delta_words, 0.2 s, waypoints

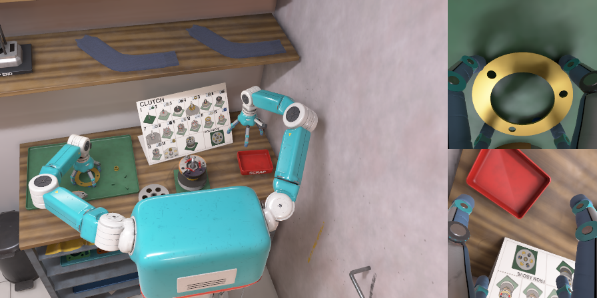R 210 1363 1283, -1 100 0, -100 -1 -2, 126, tips 0 -73 123, 72 0 123, 0 72 123, -72 0 123. L -468 1539 1131, 0 100 0, 76 0 65, 105, tips 0 60 124, 59 0 123, 0 -59 123, -59 0 123. Base. Camera 1555, 6 75 65, 100 -9 0

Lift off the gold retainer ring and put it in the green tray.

R down 1i500500500r500500500 L down 2 near 1 close 3t500499500i498500500m500501500r502501500 B500500500
